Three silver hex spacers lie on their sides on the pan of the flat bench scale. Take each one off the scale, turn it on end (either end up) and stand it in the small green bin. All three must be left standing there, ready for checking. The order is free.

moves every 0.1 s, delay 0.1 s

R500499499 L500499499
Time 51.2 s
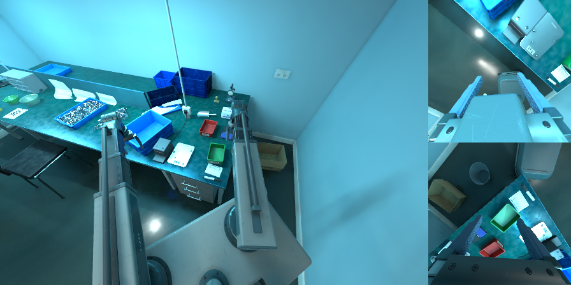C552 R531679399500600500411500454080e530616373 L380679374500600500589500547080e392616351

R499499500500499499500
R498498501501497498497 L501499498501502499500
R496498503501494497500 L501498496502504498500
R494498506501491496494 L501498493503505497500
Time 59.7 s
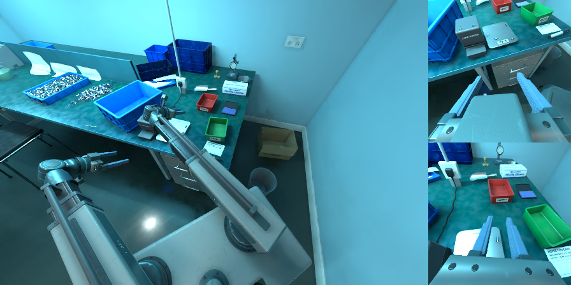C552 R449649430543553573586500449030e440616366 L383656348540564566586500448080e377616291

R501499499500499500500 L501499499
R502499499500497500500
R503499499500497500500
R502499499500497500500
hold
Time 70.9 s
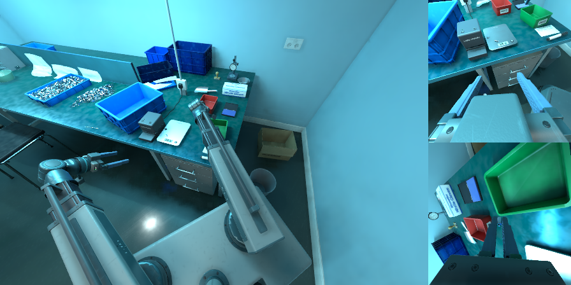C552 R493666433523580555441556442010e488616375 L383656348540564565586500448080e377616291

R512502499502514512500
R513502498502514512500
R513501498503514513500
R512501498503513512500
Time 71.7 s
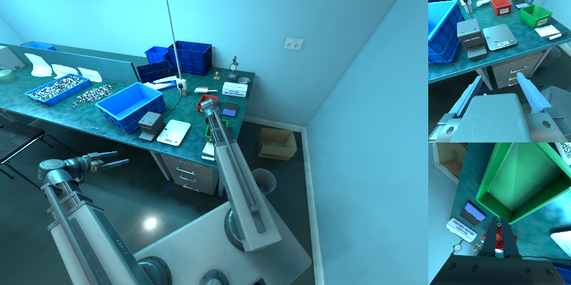C552 R504669432515584553407530478010e501616375 L383656348540564565586500448080e377616291

R510500498502514512500
R511500498502514512500
R511499498502514512500
R510499499502513510500
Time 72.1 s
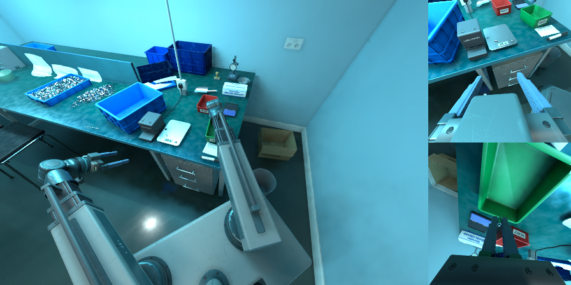C552 R508669432510585552401512500010e507616374 L383656348540564565586500448080e377616291

R508499499502511508500
R506499498501507506500
R504499498501504504500
R502499498501502502500
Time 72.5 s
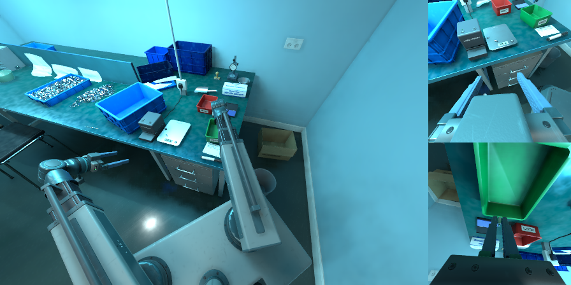C552 R511669431508585552401501514010e510616374 L383656348540564565586500448080e377616291

R501499499
hold
hold
hold
R500504499e500505500 L500504499e500505500
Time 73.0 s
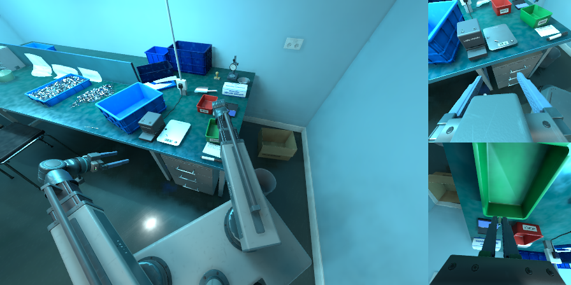C552 R511669431508585553401499515010e510616373 L383656348540564565586500448080e377616291

R500512499e500513500 L500511499e500513500
R500520499e500519501 L500519499e500519500
R500524499e500521503 L501524499e501521502
R501527499e500522504 L501527499e502522503
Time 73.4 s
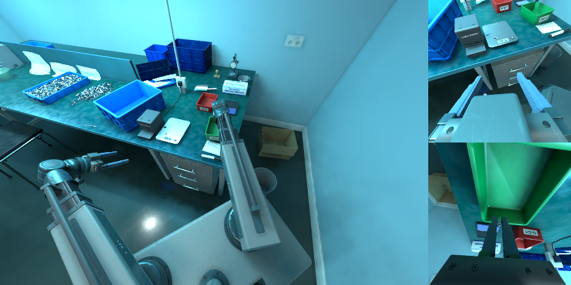C552 R511669431508585552401499515010e510616374 L383657348539565565586500448080e377616291

R501526500e501522503 L500525500e501522502
R500524500e500521502 L500523500e500521501
R500520499e500522498 L500519499e499522499
R501513499e500516496 L501512499e499516498
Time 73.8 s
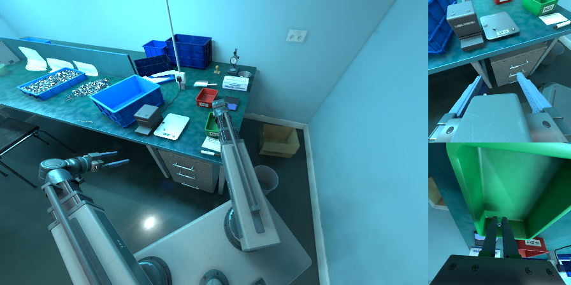C552 R511669431508585552401499515010e510616374 L383657348539565565586500448080e377616291

hold
hold
hold
hold
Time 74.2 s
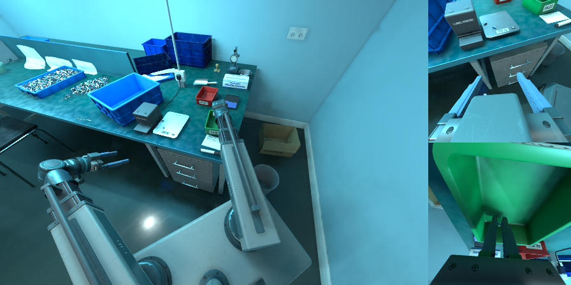C552 R512669431508584553401500515010e510616373 L383656348540564566586500448080e377616291

R500499499 L500499499
R500501499 L500501499
R500503499 L500503499
R500503499 L500503499
hold
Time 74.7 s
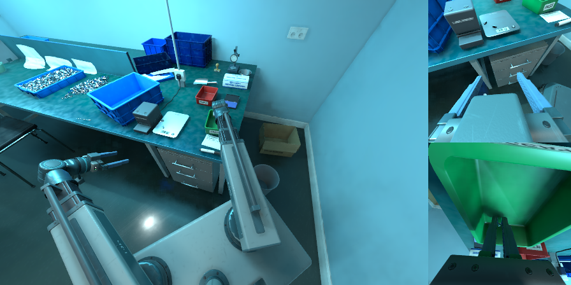C552 R511669431508584553401500515010e510616373 L383656348540564566586500448080e377616291

hold
hold
L501499500
R500500500 L501500500
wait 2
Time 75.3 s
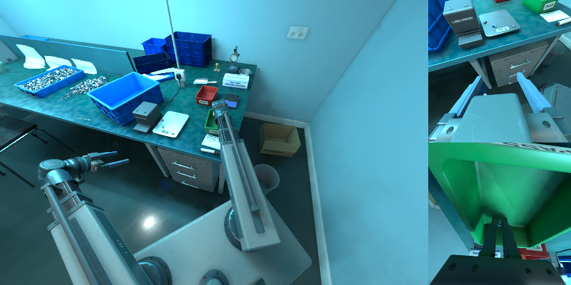C552 R511669431508584553401500515010e510616373 L383656348540564565586500448080e377616291

R501499499 L500499499
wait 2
R500499499500500500504
hold
R500499499500500500508
hold
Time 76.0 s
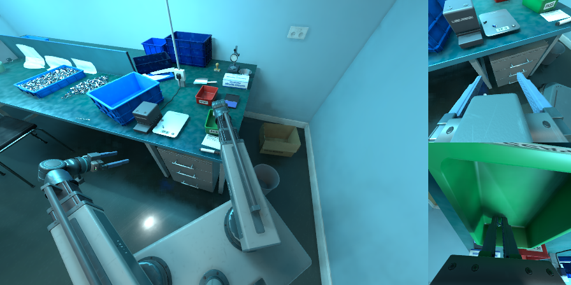C552 R511669431508585553401500515014e510616373 L383656348539565565586500448080e377616291

hold
hold
R501499500500500500504
hold
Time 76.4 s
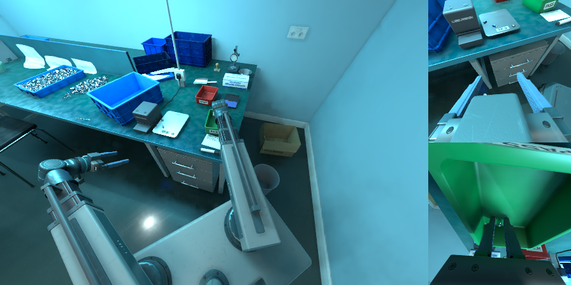C552 R511669431508585552401500515022e510616374 L383656348539565565586500448080e377616291

hold
R500498499
hold
hold
hold
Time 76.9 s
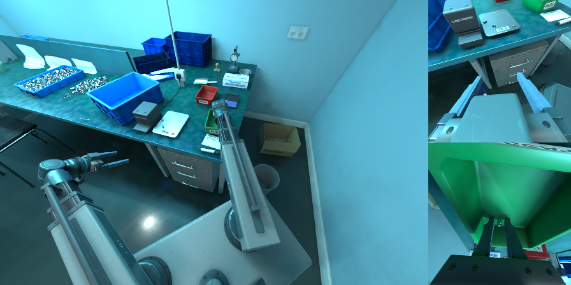C552 R511669431508585553401500515022e510616373 L383656348539565565586500448080e377616291

R500495499e500497500 L500495499e500497500
R500488499e500490500 L500488499e500490500
R500480499e500482499 L501480499e500482499
R501474499e500479498 L501474499e500479499
R501470499e500478496 L500470499e499478498
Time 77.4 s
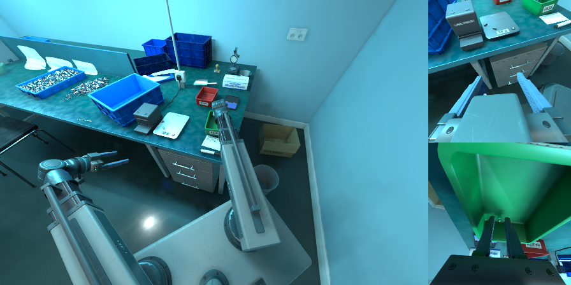C552 R511669431508585553401500515022e510615373 L383656348540564566586500448080e377615291

R500471500e500478496 L500471499e499478498
R500472500e500479498 L501473499e500479499
R501473499e500479499 L501474500e500479500
R501476499e501478501 L500477500e500478501
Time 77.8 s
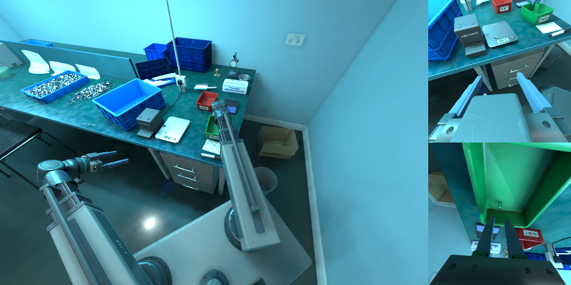C552 R511668431508584554401500515022e510615372 L383655348540563566586500448080e377615291

R500484499e501483503 L500485499e501483502
hold
hold
hold
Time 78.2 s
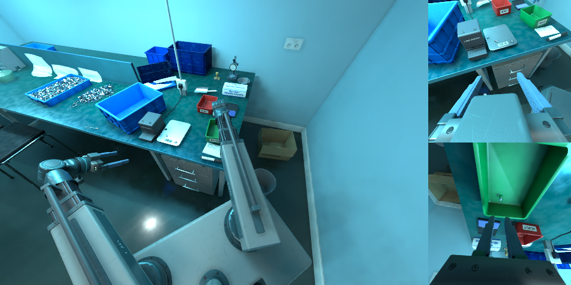C552 R511669431508585552401500515022e510616374 L383656348540564565586500448080e377616291

hold
R499498500501499499500
R496498500501496498500
R493497500501493496500
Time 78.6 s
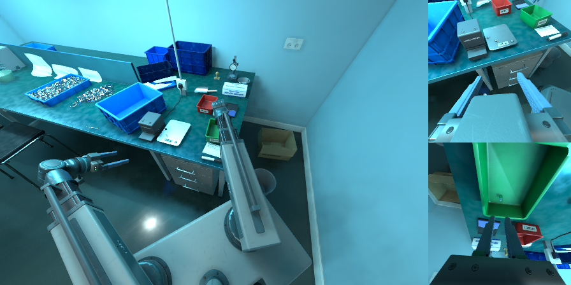C552 R511669431508584553401501514022e510616373 L383656348540564565586500448080e377616291

R491497500501490494500
R487497501501487492500
R485496501501484491500
R483495500502482490500
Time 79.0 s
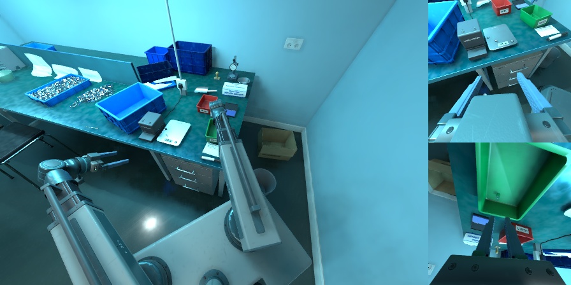C552 R506668432507583555401511497022e506616373 L383656348540564565586500448080e377616291

R482495500502481489500
R482495500502481489500
R482495501502482489500
R482495501502482488500
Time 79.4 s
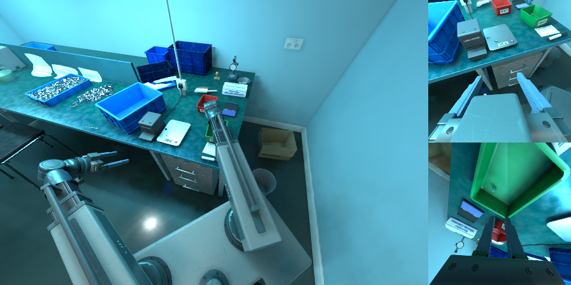C552 R498667432504581559409527470022e500616371 L383656348540564565586500448080e377616291

R482495500502482488500
R481495499502482488500
R481495499503482488500
R481494499503482488500
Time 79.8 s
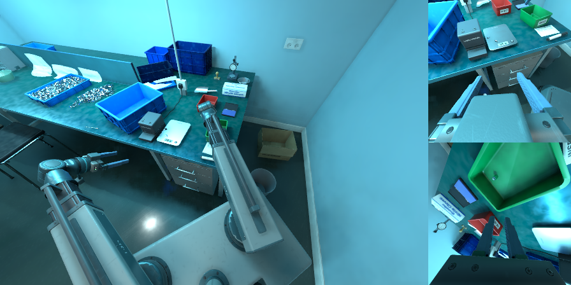C552 R489665433503578562427544448022e495616369 L383656348540564565586500448080e377616291

R481495499503482488500
R480495498503482488500
R481495498503482488500
R481494498503483488500
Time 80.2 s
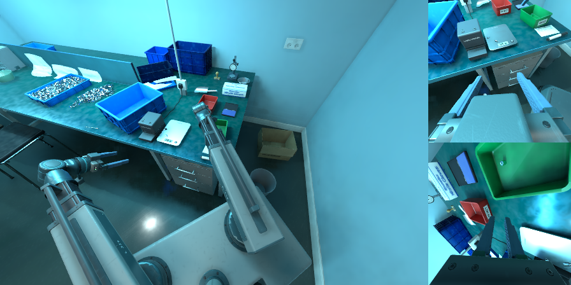C552 R481663432499575566453558433022e489616367 L383656348540564565586500448080e377616291

R481494497504483488500
R481494496504483488500
R482494496504483487500
R481495496504483487500
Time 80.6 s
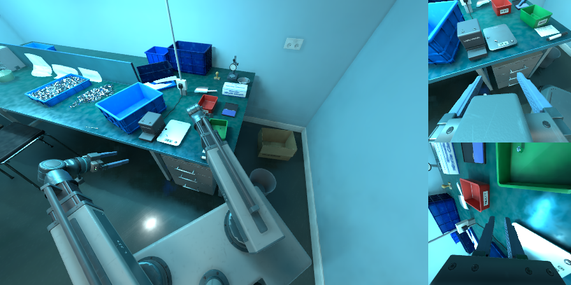C552 R472661431496572569484568428022e484616365 L383656348540564565586500448080e377616291

R481495497504483487500
R481494496504483487500
R480494495504483487503
R480494494505483487500
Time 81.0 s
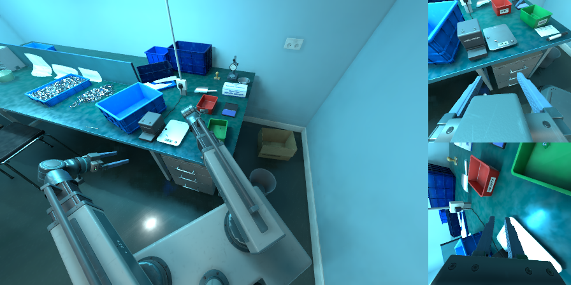C552 R463659430492569571517572432022e479616362 L383656348540564565586500448080e377616291

R480494494505483487500
R481494495505484487500
R481494495505484487500
R479494494505484487500
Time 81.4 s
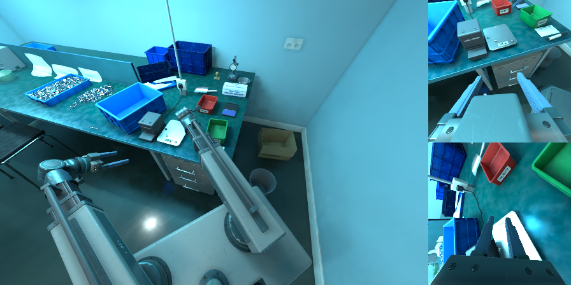C552 R454657428488566574548569446025e474616359 L383656348540564565586500448080e377616291

R480494493506484487500
R480494493506484486500
R480494493506484486500
R480494492506484487500
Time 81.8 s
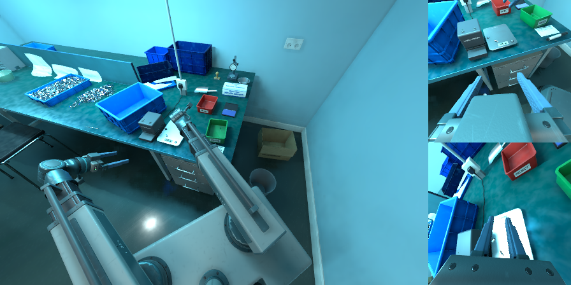C552 R445655425483563576572560466025e469616356 L383656348540564565586500448080e377616291

R482494491506485487500
R481494491507485487500
R481493491507485487500
R480494490507484486500
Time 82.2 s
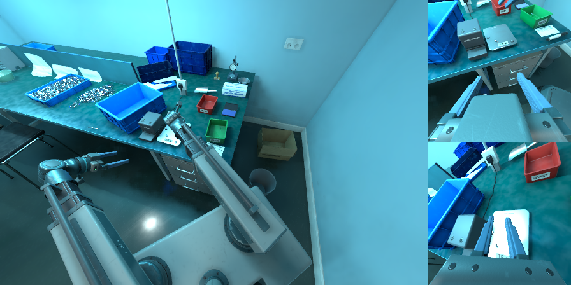C552 R436653421478560577589545490025e465616352 L383656348540564565586500448080e377616291

R480494490507485486500
R481494490507485487500
R482494489508485487500
R483494489508486487500
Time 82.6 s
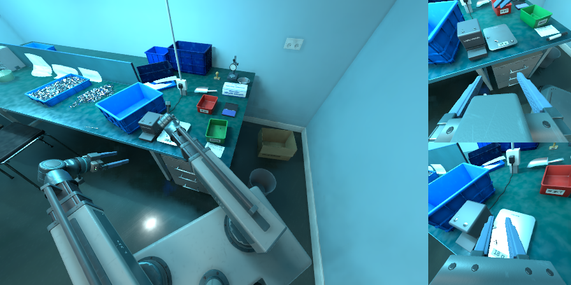C552 R427651417472557577595525516025e461616349 L383656348540564565586500448080e377616291

R482494489507487488500
R484495491506489490500
R488495493505491492500
R492496495504494494500
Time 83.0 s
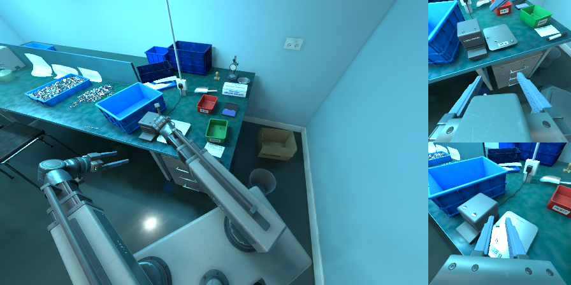C552 R420650413468554578594506535025e457616346 L383656348540564565586500448080e377616291

R496497497503496497500
R499498498501498499500
hold
hold
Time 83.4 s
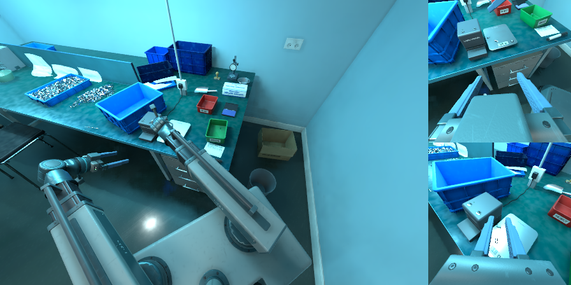C552 R418649412466553578592500540025e457616345 L383656348540564565586500448080e377616291

L501499500
R501502500e500504500 L501502500e500504500
R501509500e500510500 L501508499e500510500
R500516499e499517500 L501516499e500517500
R500521499e499521500 L501522499e500521501
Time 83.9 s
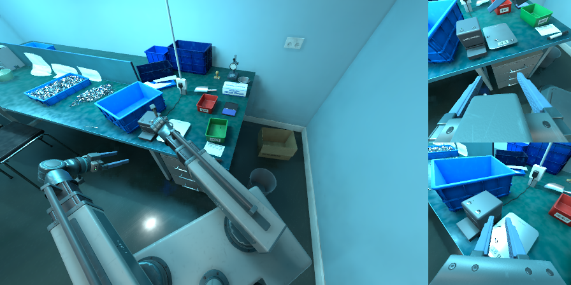C552 R418649412466553578592500540025e457616345 L383656348540564566586500448080e378616291

R501526499e499522502 L500526500e501522502
R501527500e499522502 L500527500e501522502
R501525500e499522502 L501525499e501522501
R501523499e500521500 L501522499e501521500
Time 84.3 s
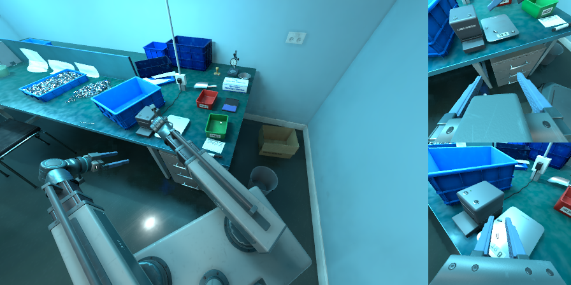C552 R418650412466554577592500540025e456616346 L383657348539566564586500448080e378616292

R501522499e500521500 L501522499e500521500
R501523499e500522500 L501523500e500522501
R501524499e499522501 L501524500e500522501
R501523499e499521500 L500523499e500521500
